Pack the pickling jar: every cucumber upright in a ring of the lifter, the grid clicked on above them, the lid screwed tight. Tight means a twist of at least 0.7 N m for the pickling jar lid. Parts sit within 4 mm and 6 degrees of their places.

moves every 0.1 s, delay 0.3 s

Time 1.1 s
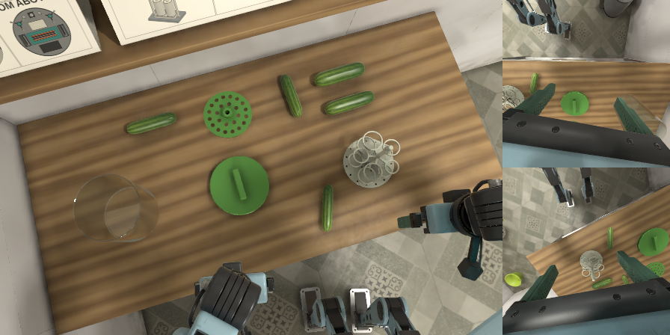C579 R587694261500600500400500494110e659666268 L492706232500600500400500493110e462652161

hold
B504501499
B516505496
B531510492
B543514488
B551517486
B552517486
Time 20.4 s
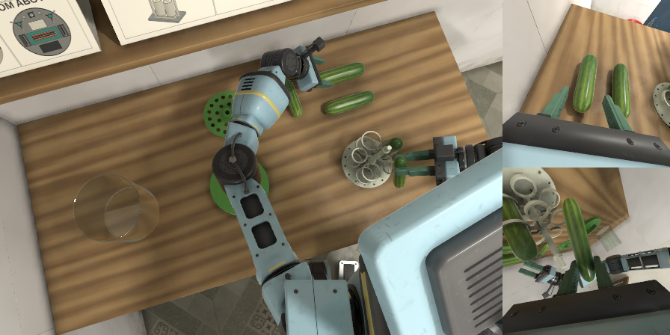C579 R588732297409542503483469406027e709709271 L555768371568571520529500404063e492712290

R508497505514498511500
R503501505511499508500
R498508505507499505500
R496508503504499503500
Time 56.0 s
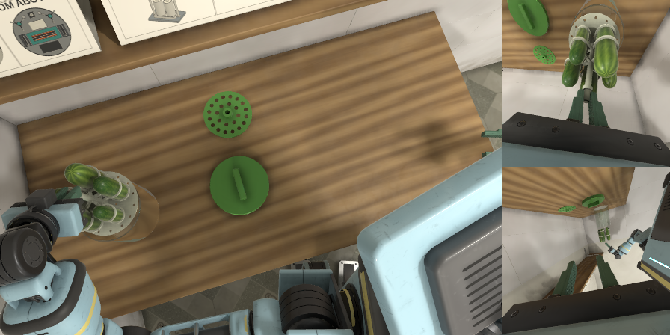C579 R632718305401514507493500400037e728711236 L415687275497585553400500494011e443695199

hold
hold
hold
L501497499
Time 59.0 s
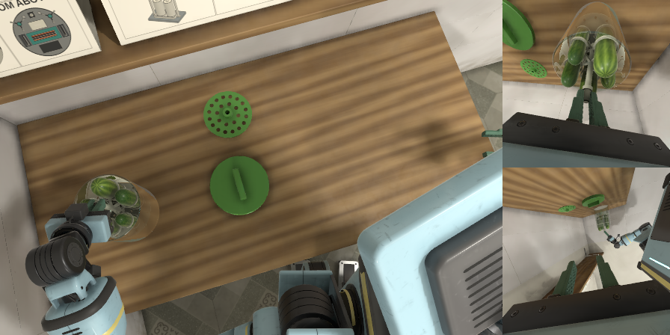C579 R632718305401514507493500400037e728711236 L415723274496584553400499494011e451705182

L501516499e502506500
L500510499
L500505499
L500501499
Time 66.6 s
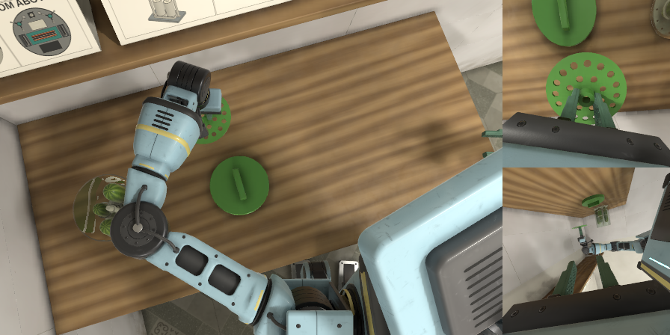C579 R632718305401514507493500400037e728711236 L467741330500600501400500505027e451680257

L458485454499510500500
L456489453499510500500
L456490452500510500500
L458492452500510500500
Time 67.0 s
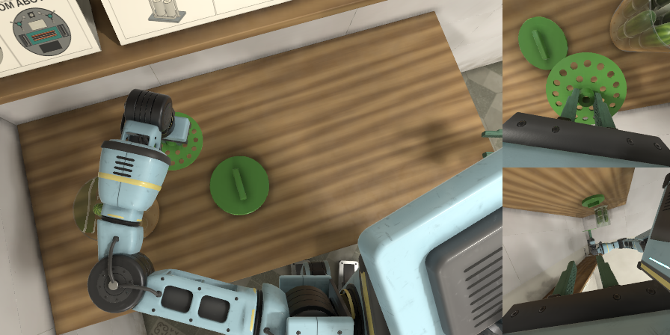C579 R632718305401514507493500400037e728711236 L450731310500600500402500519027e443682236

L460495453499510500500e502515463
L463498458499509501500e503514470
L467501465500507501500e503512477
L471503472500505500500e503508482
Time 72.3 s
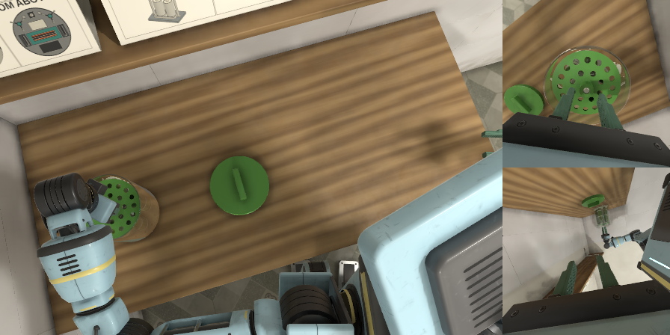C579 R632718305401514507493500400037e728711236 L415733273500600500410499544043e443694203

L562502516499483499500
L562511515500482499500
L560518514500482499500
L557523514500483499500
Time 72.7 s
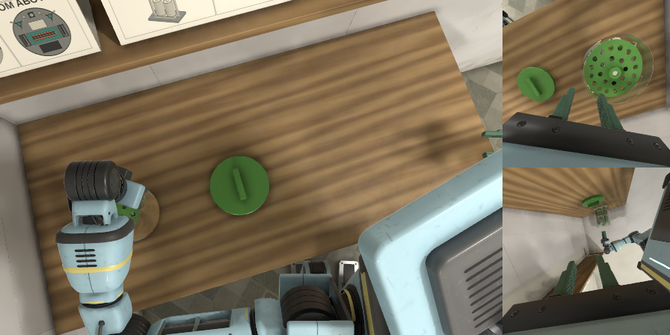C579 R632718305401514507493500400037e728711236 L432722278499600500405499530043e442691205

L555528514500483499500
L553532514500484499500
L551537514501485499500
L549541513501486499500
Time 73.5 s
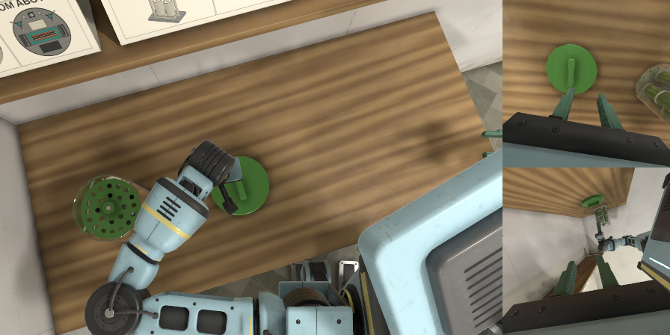C579 R632718305401514507493500400037e728711236 L482746290499600500402499479043e441687223

L507530502
L503525500
L501514501
hold
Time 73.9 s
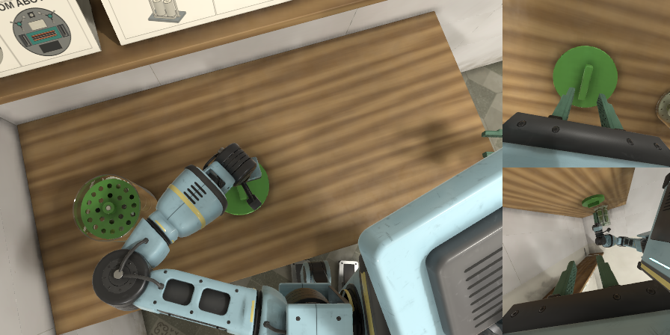C579 R632718305401514507493500400037e728711236 L492763292500600500404500472043e443687235

hold
hold
L500508500
L500517500
L499521500
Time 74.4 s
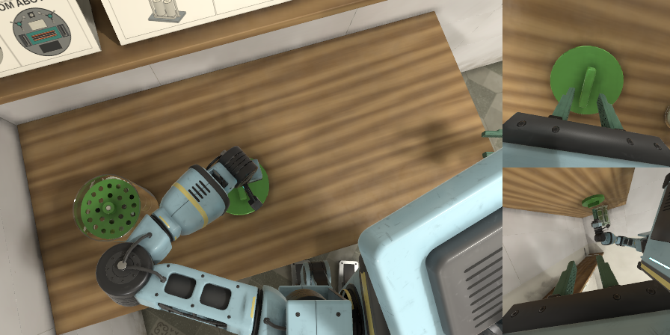C579 R632718305401514507493500400037e728711236 L492768292500600500404500472043e443688237

L499520501
L499516500
L499511500
L499505500
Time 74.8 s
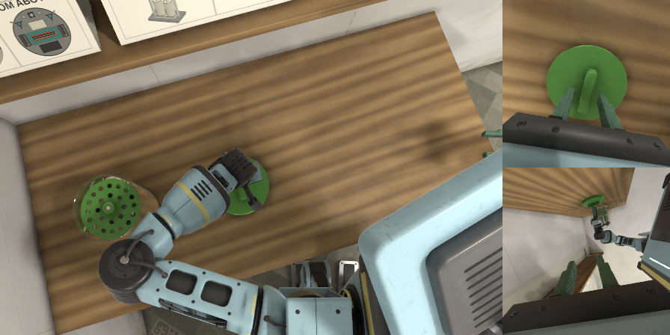C579 R632718305401514507493500400037e728711236 L492774292500600500404500472043e444690239

L500502500
hold
L500500500500500500460
L500500500500500500460
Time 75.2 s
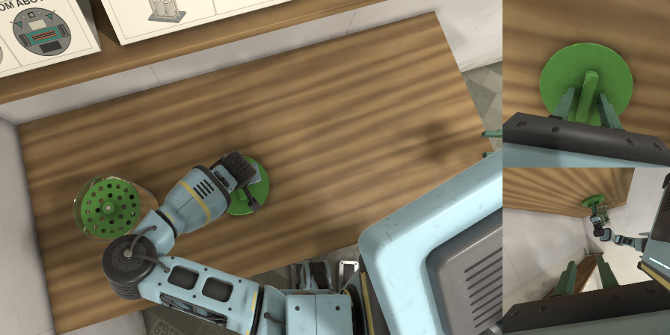C579 R632718305401514507493500400037e728711236 L492779292500600500404500472043e444691241

L500500500500500500464
hold
hold
hold
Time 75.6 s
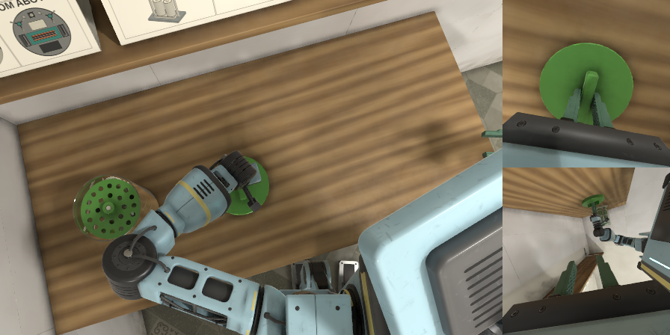C579 R632718305401514507493500400037e728711236 L492779292500600500404500472021e444691241

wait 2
L500484500
L500466500
L499453500
L496447499500498500500
L491443497500494500500
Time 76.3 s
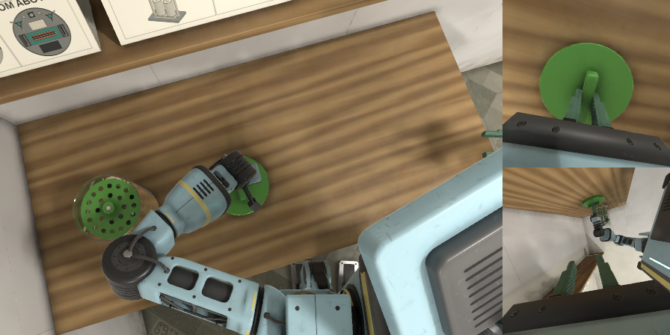C579 R632718305401514507493500400037e728711236 L492776292500600500404500472017e444690240

L485442495499488500500
L476445493499481500500
L468450492500475500500
L462457490500470500500
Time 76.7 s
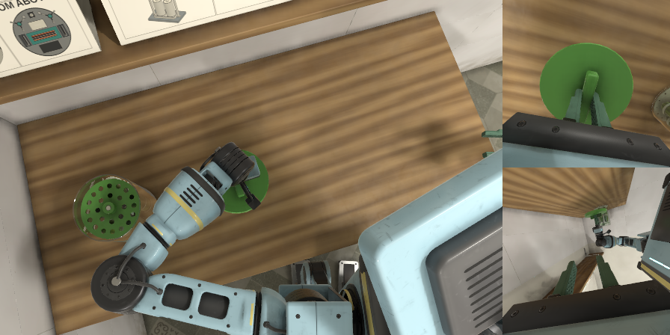C579 R632718305401514507493500400037e728711236 L490754292500600501405500468017e442687231

L458463490499466500500e499506476
Re501497500 L455469490499463500500e500509480
L454474489500461501500
L454478489500459501500
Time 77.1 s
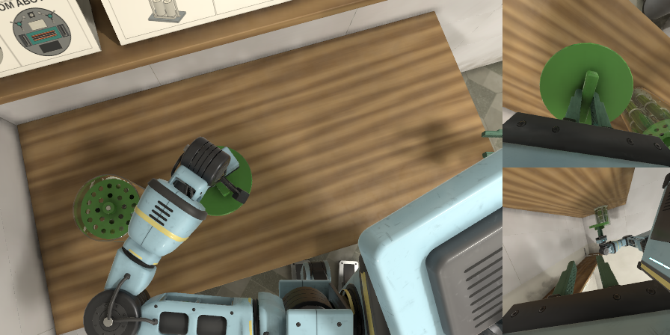C579 R632718305401514507493500400037e728711236 L477732288500600501422501437017e441686220

L455486487499459500500
L455488488500460500500
L453492487500460501500
L453495487499459501500
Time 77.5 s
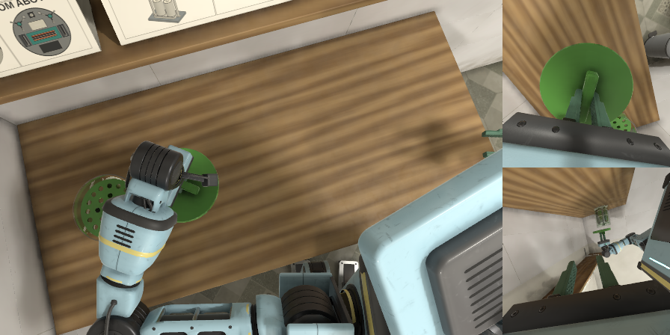C579 R632718305401514507493500400037e728710236 L457721283500600500469500405017e441689212

Re500501500 L453498488500459501500e501495491
L456502490500463501500
L461507490500467500500
L466512492500472501500
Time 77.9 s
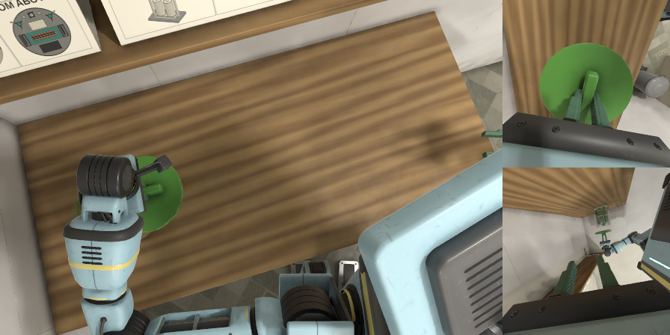C579 R632718305401514507493500400037e728710236 L437717278501600499529499404017e442690206

L473516494500479501500
L482518496500487501500
L489517498500493500500
L495511499
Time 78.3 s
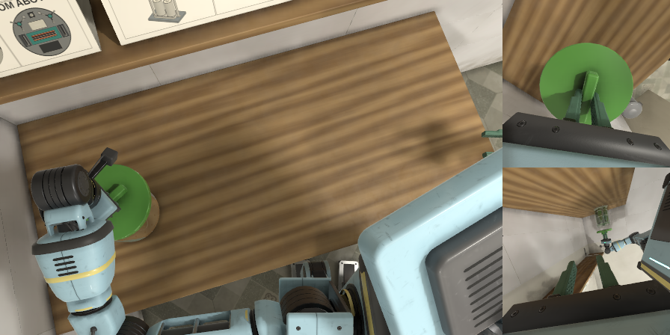C579 R632718305401514507493500400037e728711236 L422719274501600500569499428017e442689204

hold
hold
hold
L500502500
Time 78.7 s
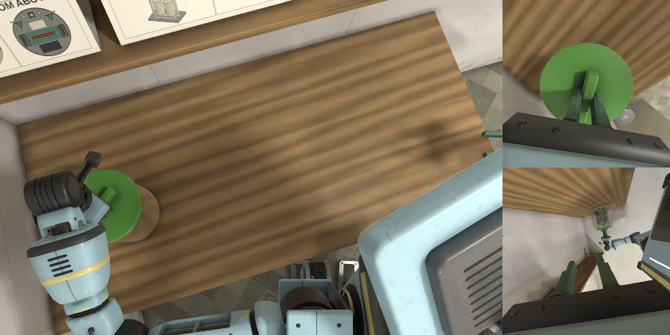C579 R632718305401514507493500400037e728711236 L415727273501600500581499441017e442689203

L500505500
L500506500
L500505500
L500505500
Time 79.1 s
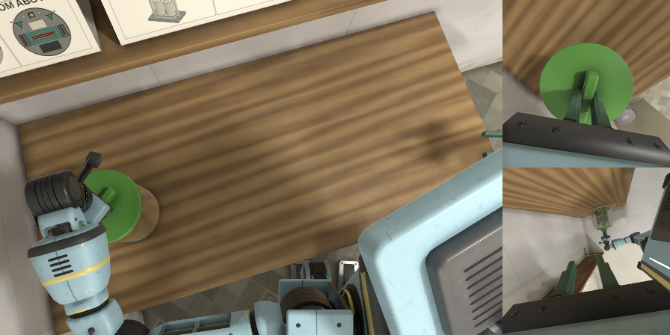C579 R632718305401514507493500400037e728711236 L415727273500600499581499441017e442689203

L500506500
L500505500
L500504500
hold
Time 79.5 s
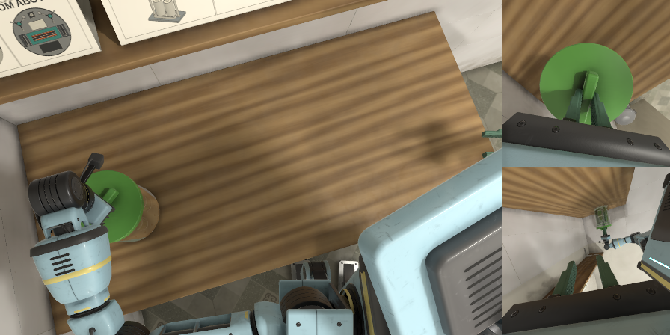C579 R632718305401514507493500400037e728711236 L415730273501600499581499441017e442689202

L500501501500500500500
hold
hold
L500501501500512500500e500503500
L500501501500525500500
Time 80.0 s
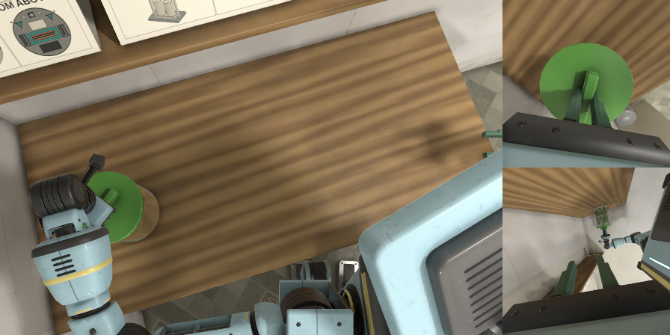C579 R632718305401514507493500400037e728711236 L414731272500600500581500441017e442689202

L500501501500539500500
L500501501500550500500
L500501501500555500500e499502502
L500501501500556500500
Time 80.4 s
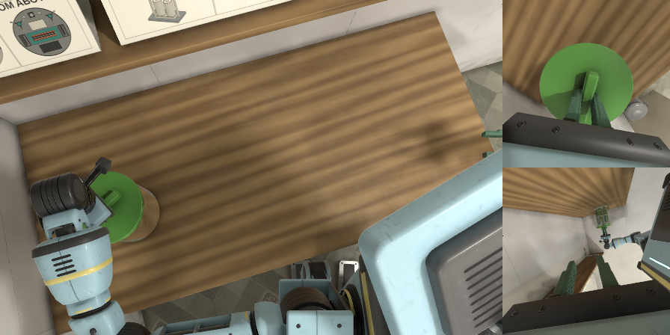C579 R632718305401514507493500400037e728711236 L414731272500600500564500423017e442690202

L500501501500556500500
L501501501500555500500
L501501501500555500500e500501500
L501501501500555500500
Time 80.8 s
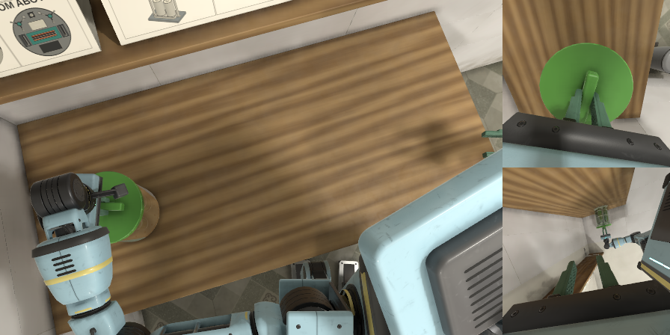C579 R632718305401514507493500400037e728711236 L414731272500600500488500401017e442690202

L501501501500555500500
L501501501500556500500e500502499
L501501501500555500500
L501501501500555500500
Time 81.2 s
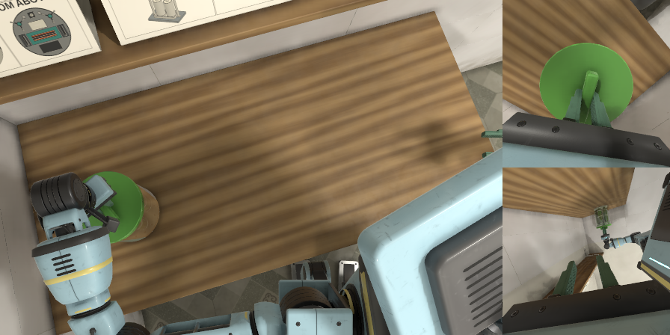C579 R632718305401514507493500400037e728711236 L414731273500600500419500442017e442689202

L501501500500555500500
L501501500500555500500e500501499
L501501500500556500500
L500501500500555500500
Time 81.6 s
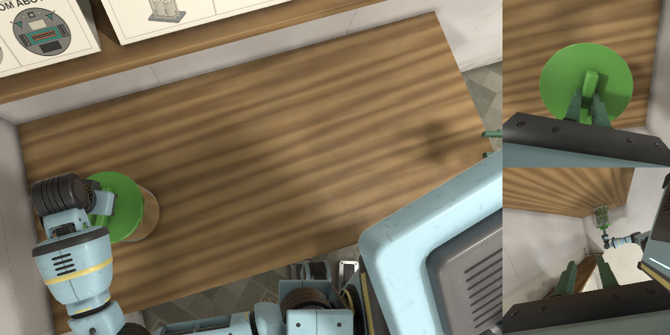C579 R632718305401514507493500400037e728711236 L415732273500600500402500520017e442689202

L501501500500556500500e500501500
L501501500500555500500
L500501500500555500500
L500501499500555500500
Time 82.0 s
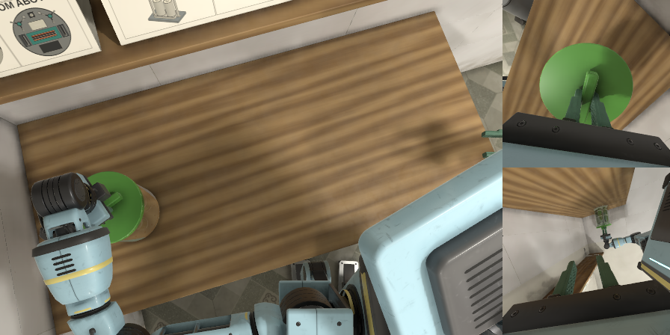C579 R632718305401514507493500400037e728711236 L415732273500600500449500586017e442689202

L500501499500556500500e500502499
L500501500500554500500
L500501500500548500500
L500501500500540500500
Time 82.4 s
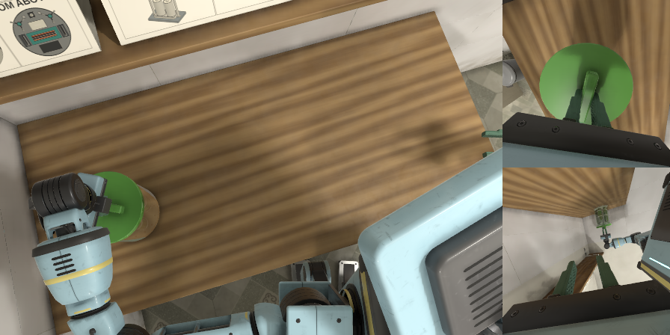C579 R632718305401514507493500400037e728711236 L415732273500600500528500596017e442688201

L500501500500530500500
L500501501500520500540
L500500500500510500540
L499499500500503500540
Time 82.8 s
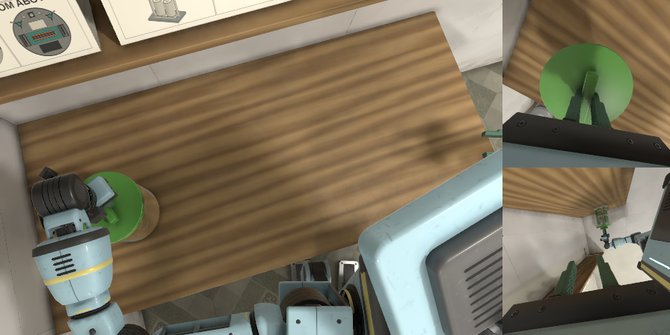C579 R632718305401514507493500400037e728711236 L415732272500600500582500558017e442688201

L499499500500500500540
L500500500500498500540
L500500500500492500538e500504500
L500500500500484500500
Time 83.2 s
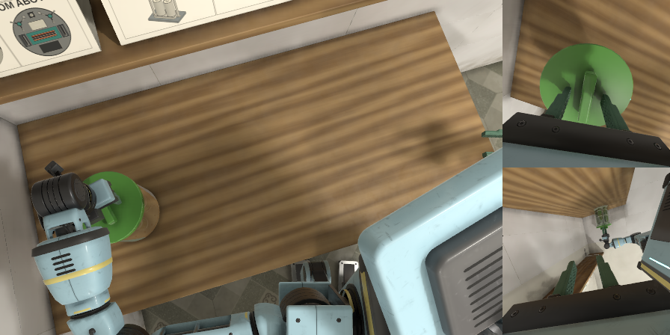C579 R632718305401514507493500400037e728711236 L415732273500600500589500546063e442688201

L500500500500472500500
L500500500500462500500
L500500500500456500500
L500500500500453500500e500502500
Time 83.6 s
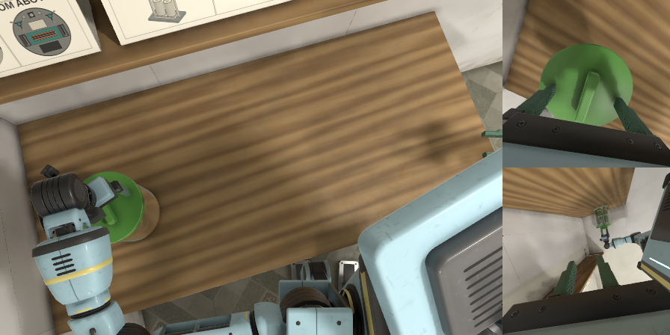C579 R632718305401514507493500400037e728711236 L415732273500600500579500561108e442689202

L500500500500450500500
L500500500500448500500
L500500500500450500500
L500500500500456500460e499502502
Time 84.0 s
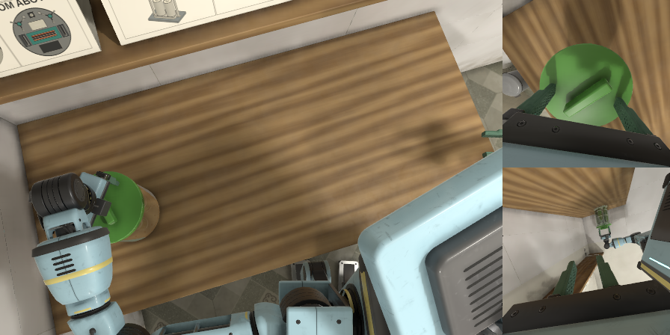C579 R632718305401514507493500400037e728711236 L415732273500600500523500597108e442689202

L500500500500472500460
L500500500500491500460
L500501500500499500460
L500501500499500500490
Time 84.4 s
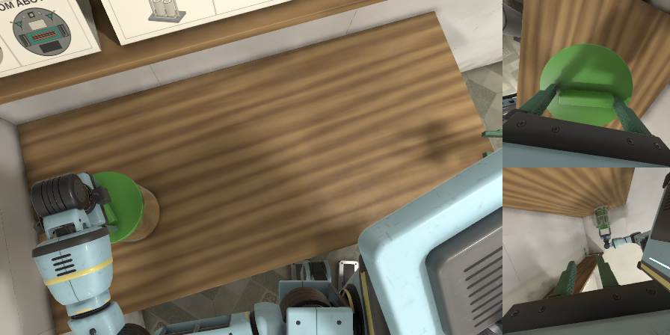C579 R632717305401514507493500400037e728711236 L415732273500600501456500590097e442689202

L500501500499500500490
L500501500500500500490
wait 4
L501503500499514500500
L501505500499527500500
L500508500499533500500
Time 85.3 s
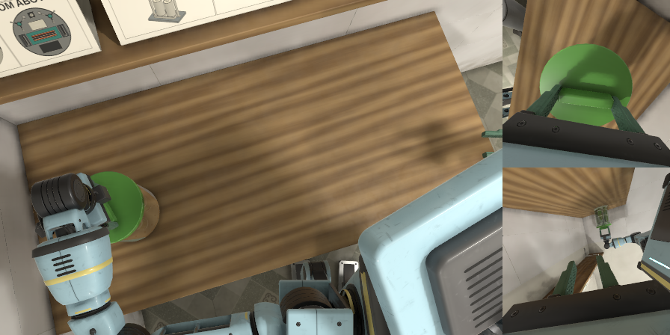C579 R632718305401514507493500400037e728711236 L415732273500600501453499588090e442689202

L500510500499533500500
L500513500499532500500e500504499
L500515500499532500500
L500515500500531500500
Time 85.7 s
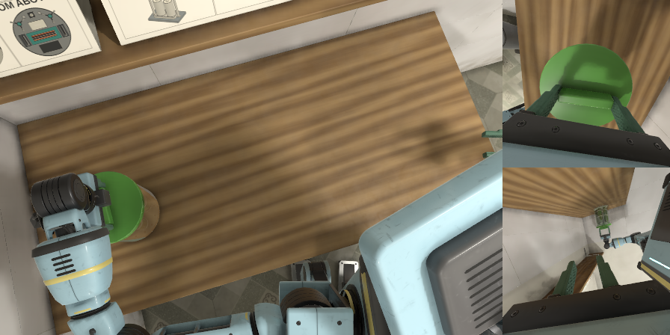C579 R632718305401514507493500400037e728711236 L415732273500600501476499597090e442688202

L500515500500529500500
L500515500499525500500
L500515500500522500500
L500515500500519500500
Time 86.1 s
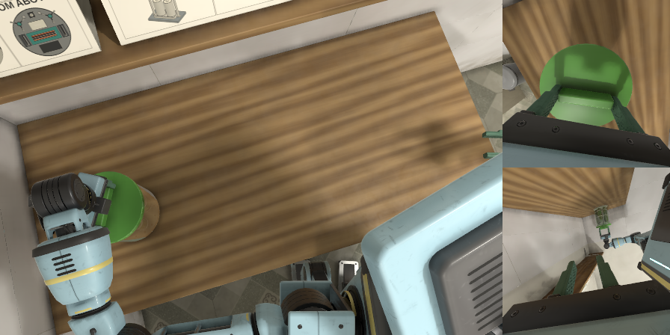C579 R632718305401514507493500400037e728711236 L415732273500600500523499597090e442689202

L500515500499517500500
L499515500499512500500
L499515499499507500500
hold
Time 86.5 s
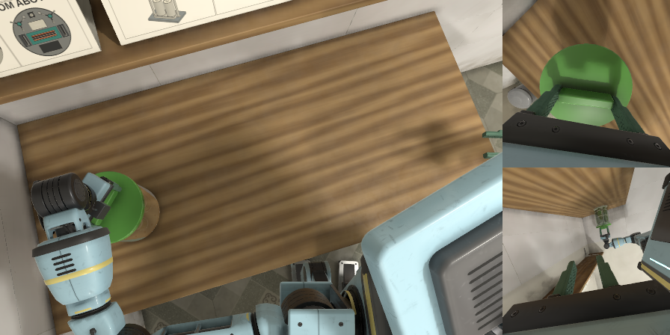C579 R632718305401514507493500400037e728711236 L415732273500600501553499585090e442688202

hold
L499510500500502500500
L500505500500499500520
L500503501500498500500
L500498501
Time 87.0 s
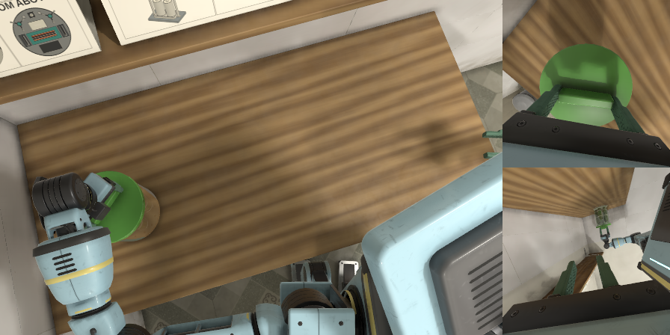C579 R632718305401514507493500400037e728711236 L415732273500600501559499581090e442688202

L500497500
L500496499
L499484500500501500500e500502502
L500469499500502500500e499501506
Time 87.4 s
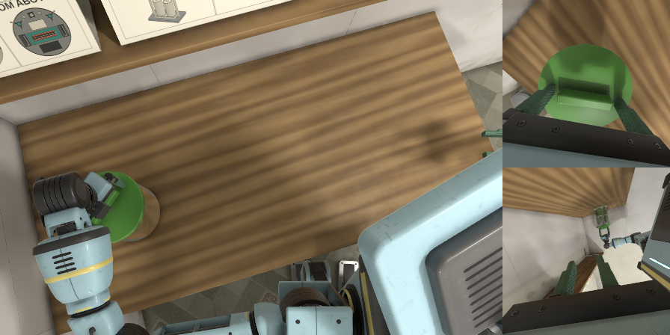C579 R632717305401514507493500400037e728711236 L415732273500600501557499582110e442688202

L508461495
L519461489e501494494
L534471482e505488478
L545482475e509484465
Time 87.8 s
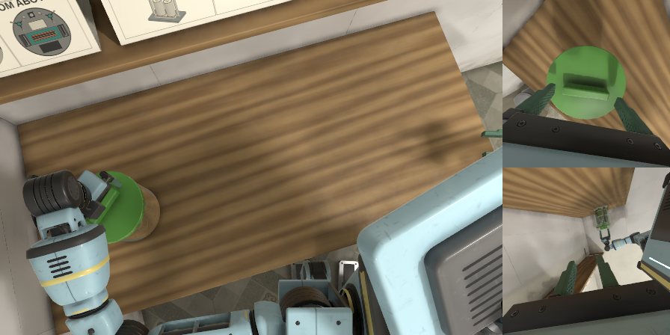C579 R632718305401514507493500400037e728711236 L415723273500600501558499581110e442689203

L547492474e512480463
L544497477e514476464
L538503481e514476470
L532504483e514479475
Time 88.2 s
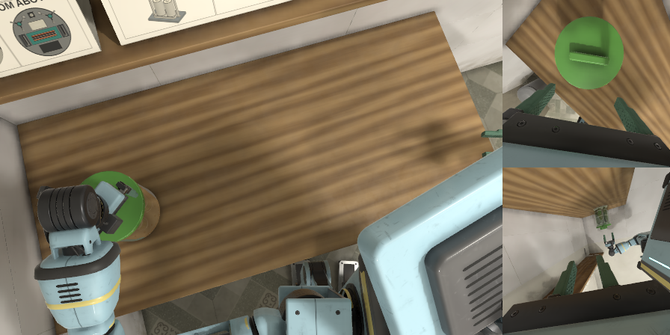C579 R632717305401514507493500400037e728711236 L430712264499600501559499581110e444684194

L525505486e512486481
L519504489e508495487
L511502494
hold
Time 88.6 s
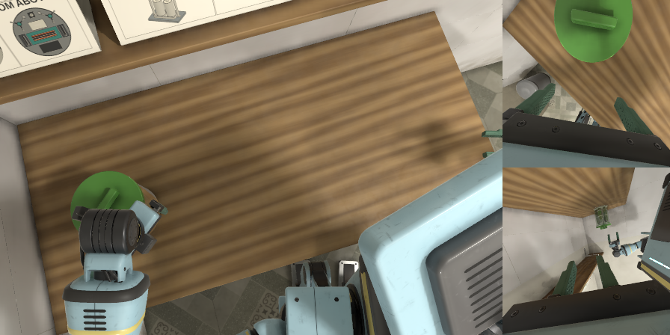C579 R632718305401514507493500400037e728711236 L446712256499600501559500581110e450674181

hold
hold
hold
hold
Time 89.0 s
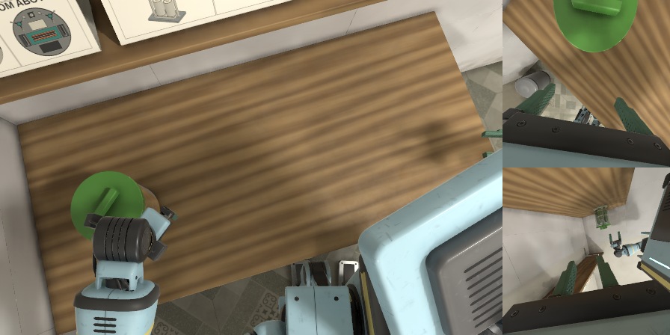C579 R632718305401514507493500400037e728711236 L450713253500600501558499581110e452673177

hold
hold
hold
hold
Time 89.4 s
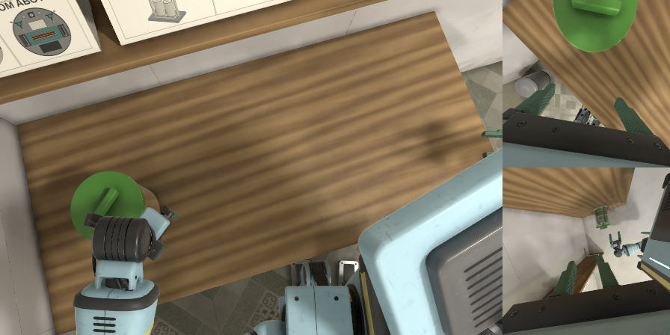C579 R632718305401514507493500400037e728711236 L450713253500600501558499581110e452673177

hold
hold
hold
